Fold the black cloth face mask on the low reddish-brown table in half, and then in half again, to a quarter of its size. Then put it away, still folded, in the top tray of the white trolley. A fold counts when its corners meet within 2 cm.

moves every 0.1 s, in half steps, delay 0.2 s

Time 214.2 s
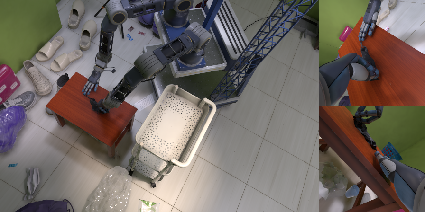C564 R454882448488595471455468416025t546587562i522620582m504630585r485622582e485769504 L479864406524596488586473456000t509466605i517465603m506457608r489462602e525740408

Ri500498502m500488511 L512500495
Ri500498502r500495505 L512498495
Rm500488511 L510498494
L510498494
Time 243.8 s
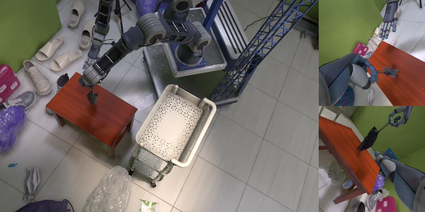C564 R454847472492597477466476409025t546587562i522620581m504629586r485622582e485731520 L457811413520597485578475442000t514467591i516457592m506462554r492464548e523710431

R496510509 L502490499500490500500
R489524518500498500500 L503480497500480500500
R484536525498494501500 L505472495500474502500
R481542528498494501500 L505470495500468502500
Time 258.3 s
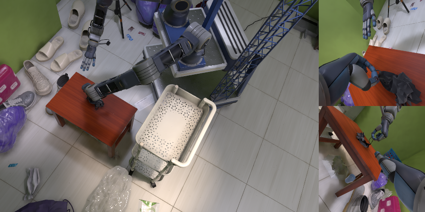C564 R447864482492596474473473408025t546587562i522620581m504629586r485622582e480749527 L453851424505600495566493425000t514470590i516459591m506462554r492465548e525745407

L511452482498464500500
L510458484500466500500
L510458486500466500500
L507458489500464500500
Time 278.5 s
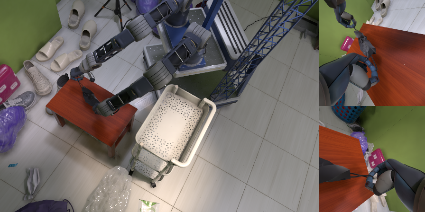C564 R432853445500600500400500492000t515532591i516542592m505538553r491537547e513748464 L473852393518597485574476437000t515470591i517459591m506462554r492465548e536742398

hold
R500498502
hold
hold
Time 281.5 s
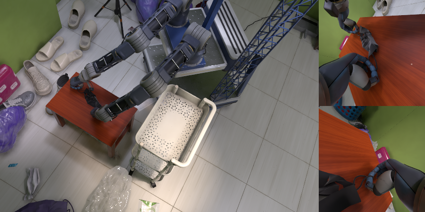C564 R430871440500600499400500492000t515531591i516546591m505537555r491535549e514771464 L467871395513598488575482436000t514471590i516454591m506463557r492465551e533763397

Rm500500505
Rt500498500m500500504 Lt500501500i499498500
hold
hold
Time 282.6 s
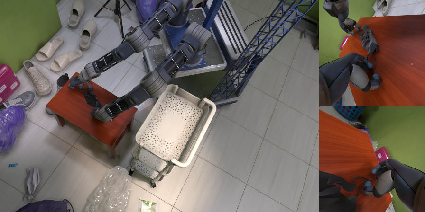C564 R430870440500600499400500492014t514521591i514558591m505537562r491534555e514770463 L467870395513598488575482436013t514478590i514443591m506463562r492466556e534762397

R502470500 L498464500498500500500
R501466502 L493458494495500495500
R502462507 L488452489492500490500
R503454511502500500500 L485446484489500487500
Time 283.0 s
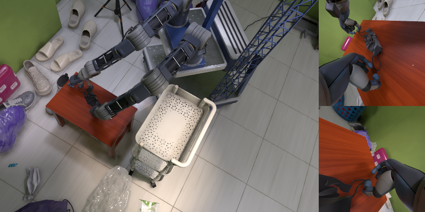C564 R430864440500600499400500492014t514521591i514558591m505537562r491534555e514763463 L467863394515598487575480437013t514478590i514443591m506463562r492466556e533755398

R503454511 L485450484487500485500
R504462509 L488462489491500487500
R502476507 L491476494494500492500
R501488502 L497488497
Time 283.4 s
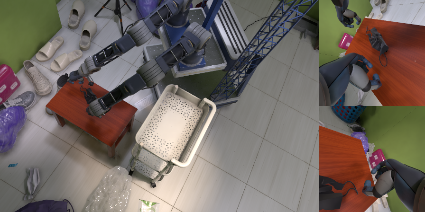C564 R431855442499600500400499492014t514521591i514558591m505537562r491534555e515754463 L464853390524595479572468439013t514478590i514443591m506463562r492466556e527747404

hold
hold
hold
hold
Rt505502501i500504502m500500501
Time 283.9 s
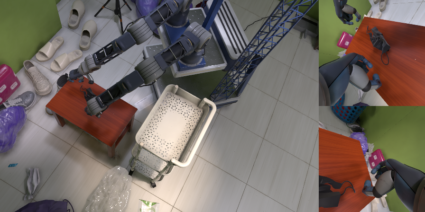C564 R431854442500600500400500492014t514521591i514558591m505537562r491534555e515752463 L463851390526594478572466439013t514478590i514443591m506463562r492466556e526746405

Rt523514502i499518507m499501515r500499507
Rt537529495i502540504m498528540r499509531
Rt536543483i504553490m498573534r496546544
Rt517549473i508539486m499587505r494583521
Rt497540474i507519489m500564483r495574498
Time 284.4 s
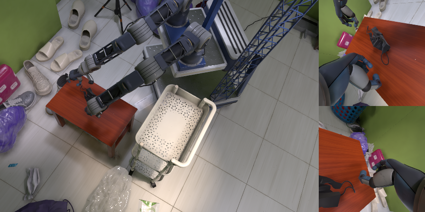C564 R431854442500600500400500492022t551546588i515598597m503565604r490544588e515753463 L463851390526594478572466439013t514478590i514443591m506463562r492466556e526746405

Rt489524483i505507493r498541484
Rt492509495i502505495m501507493
Rt494503500m500502497r500506494 Lt500499500i500501500
R502496509500494500500r500504495 Lt500498499i500502499r500500499
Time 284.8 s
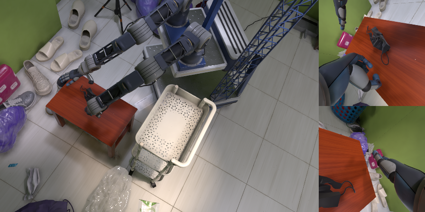C564 R431854442500600500400500492025t550586562i522619583m503628587r485617587e515753463 L463851390526594478572466439013t514478590i514443591m506463562r492466556e526746405

R507494524500486502500t497501500r500503496 Lt500496499i500504499m500500497r500500498
R511492538499476504500m500502497 Lt500500501i500501500m500501500r500499500
R515488547497470505500 Lt500501501i500499501m500500501r500500501
R516486551496466507500 L499498506500496502500r500500501
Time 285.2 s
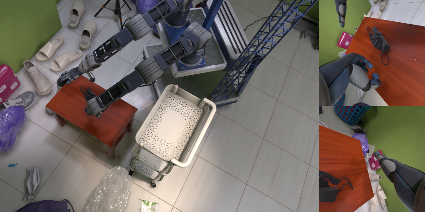C564 R432853447498600500402498482025t546587563i522621581m503627588r485621582e509745469 L463851390526594478572466439009t514476590i515445591m506463561r492466555e526746405

R516486551496464507500 L495498511501486504500
R516488551497464505500 L492496517501478506500
R516488551497466505500 L490498522502470507500
R516492551494466507500 L490498526502466507500
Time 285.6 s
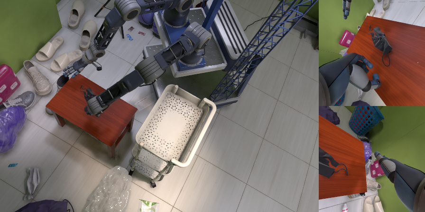C564 R435851458493600497410492457024t546587563i522621581m503627589r485622582e495734489 L462851392525595481578468446011t514477591i515444592m506463563r492466556e526744406

R516498551494466507500 L490498524502466509500
R514504545495466505500 L488498524502468509500
R513508538495464503500 L490498526502466509500
R512512534495464503500 L490496526502466509500
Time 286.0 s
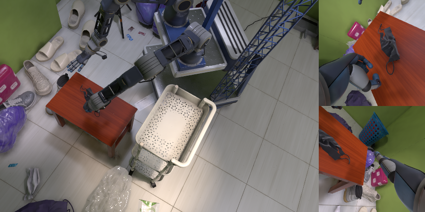C564 R439850468489599491425486436024t546587563i522621581m503627589r485622582e487733509 L460852398524597489591474468011t514477591i515444592m506463563r492466556e525741408

R511514531493466502500 L490498524502466509500
R511518531493466502500 L488500524502466509500
R511520531493466502500 L490500524502468509500
R511522529493464502500 L490502524502468507500
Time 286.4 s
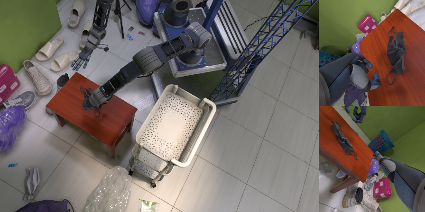C564 R441854475490598484445481419024t546587563i522621581m503627589r485622582e482739527 L457852403519598496598481492011t514477591i515444592m506463563r492466556e522737412

R511522529493464502500 L490504522502466507500
R511522529493466502500 L490510522500466508500
R514522528493466502500 L488516524498466510500
R512518526495470503500 L486522523498468510500
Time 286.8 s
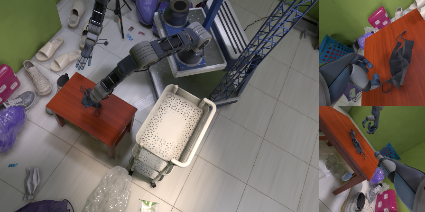C564 R443859481493597477468476408024t546587563i522621581m503627589r485622582e480747539 L454853408514599502598486517011t514477591i515444592m506463563r492466556e518735418

R510514519497476503500 L489526522495468511500
R505508512498486501500 L489528520495468511500
L489530518496468509500
R500498500500498500500 L490526516496470509500e475528535
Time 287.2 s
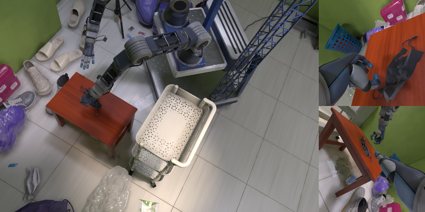C564 R445862485496596473486473405024t546587563i522621581m503627589r485622582e479752539 L451859413505600502591495541011t514477591i515444592m506463563r492466556e511739426

L493520513496478507500e482526524
L496512507497488503500e490516514
L499504504
L500498502500498500500
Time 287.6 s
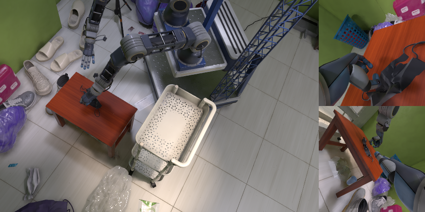C564 R445862485497596473486473405024t546587563i522621581m503627588r485622582e479752539 L449864416500600500583500556011t514477591i515444592m506463563r492466556e507744432

hold
hold
L502500500
L501512502
L501522504
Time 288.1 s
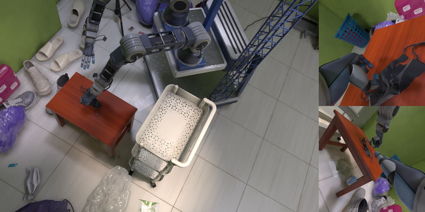C564 R445862485497596473486473405024t546587563i522621581m503627588r485622582e479752539 L449864416500600500582500557011t514477591i515444592m506463563r492466556e507744432

L501524502500502502500
L502520500
L502518500500500500500
L502516500
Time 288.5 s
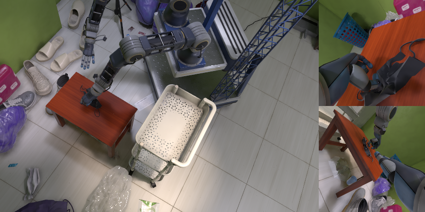C564 R445862485497596473486473405025t546587563i522621581m503627588r485622582e479752538 L449869416500600500583501556011t514477591i515444592m506463563r492466556e507749431

L500512500
L500508500
L502504500
hold
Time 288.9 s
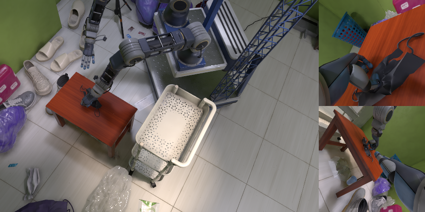C564 R445862485497596473486473405025t546587563i522621581m503627588r485622582e479752538 L449872416500600500583500556011t514477590i515444592m506463563r492466556e506752432

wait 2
L502502500t500495500i500505500
hold
L502500500i500505500
Rm500502497 Li500505501
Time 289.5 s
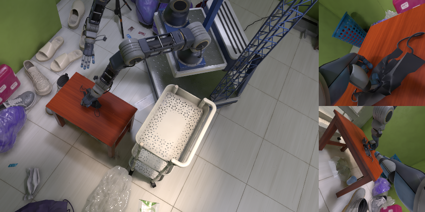C564 R445863485497596473486473405025t546587563i522621581m503627588r485622582e479752538 L449872416500600500583500556006t514474590i515447591m506463563r492466556e506752432

hold
Lt500504500i500505500
Li501505500
Li501505500
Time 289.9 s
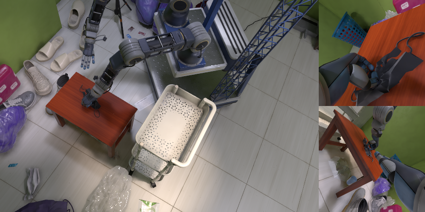C564 R445862485497596473486473405024t546587563i522621581m503627588r485622582e479752538 L449872416500600500583500556002t514473590i515452592m506463563r492466556e506752432

Lt500502501i500505500
Li500504499
Li501504499
L502502500t500498500i500502499m500500499
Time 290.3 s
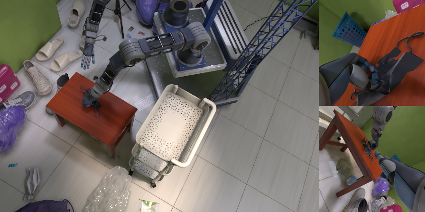C564 R445862485497596473486473405024t546587563i522621581m503627588r485622582e479752538 L449872416500600500583500556002t514475590i516458591m506463563r492466556e506752432

Lt501496499i501503498m500500497r500500498
L502500500t501495499
Li501503498m500500497r500500497
Lt500496500i500503498m500500497
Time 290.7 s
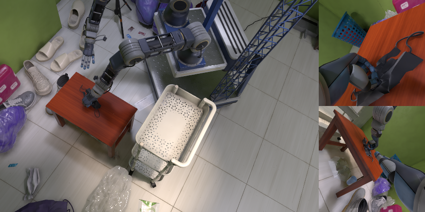C564 R445862485497596473486473405024t546587563i522621581m503627588r485622582e479752538 L449873416500600500583500556000t515472589i517461590m506463560r492466554e506752432

Lr500500498
Li499503499m500500497r500500498
Lt501496500r500500498
Li499503498m500500498r500500498
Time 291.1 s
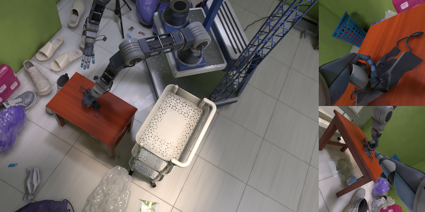C564 R445862485497596473486473405024t546587563i522621581m503627588r485622582e479752538 L449873417500600500583500556000t514471589i518461590m506463557r492466552e506752432

Lt501496499i500504497m500500498r500499498
hold
hold
Lr500499499
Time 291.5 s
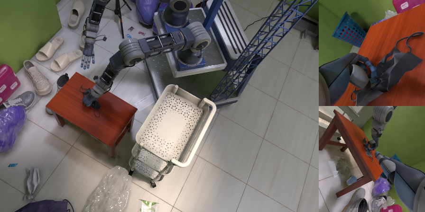C564 R445862485497596473486473405025t546587563i522621581m503627588r485622582e479752538 L449872417500600500583500556000t514471590i518461590m506463554r492465549e506752432

L500496500
L500490500
L502484499
L502478499t501496499
L502466500
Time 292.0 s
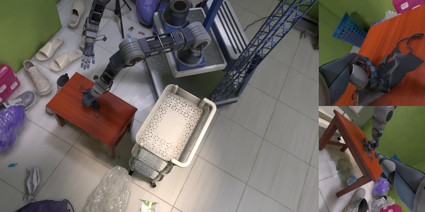C564 R445862485497596473486473405025t546587563i522621581m503627588r485622582e479752538 L450871416500600500583500556000t514471590i518461590m506463554r492464548e507750432

L502448500
L504436501
L505430503
L507428504
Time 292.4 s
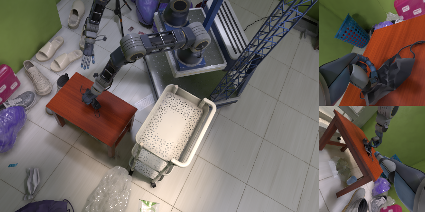C564 R445862485497596473486473405025t546587563i522621581m503627588r485622582e479752538 L450861416500600500583500557000t514471590i518461591m506463554r492464548e508741433

L506428501
L506428501
L505428503
L505438503
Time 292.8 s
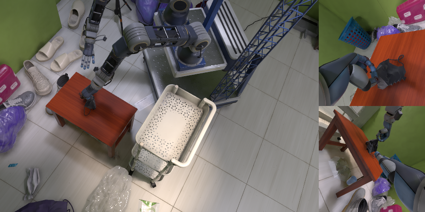C564 R445862485497596473486473405025t546587563i522621581m503627588r485622582e479752538 L451845417500600500583500556000t514471590i518461591m506463554r492464548e511727436

L506452501
L504470501
L502486500
hold
